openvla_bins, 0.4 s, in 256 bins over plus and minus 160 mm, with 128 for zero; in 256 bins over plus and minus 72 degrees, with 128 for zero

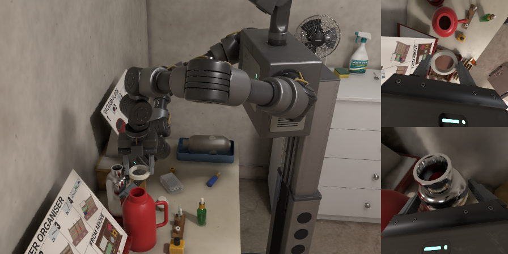R -271 217 1516, -74 67 -5, -46 -45 76, 110. L -154 129 1237, -1 87 50, 100 -1 5, 61. Base. Camera 1955, 1 -87 -50

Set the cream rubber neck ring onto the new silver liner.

129 127 128 128 128 128 254 128 128 128 128 128 128 128 128 128 128
